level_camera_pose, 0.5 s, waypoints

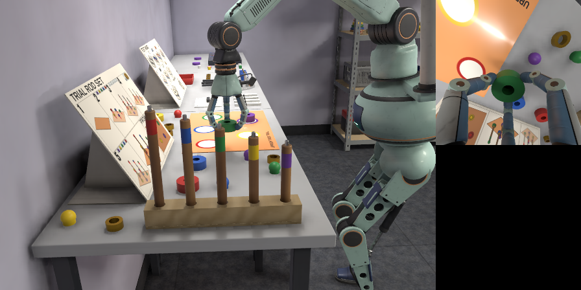R 15 341 1069, 0 100 -1, 0 -1 -100, 47, tips 0 -31 146, 28 15 146, -28 15 146. Base. Camera 433, -1 35 94, 100 4 0
R504585517500600499500499400047t500500500i500500500m500500500 B500500500

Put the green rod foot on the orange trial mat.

R498580559501600500500500400032t500519493i474488488m527485487
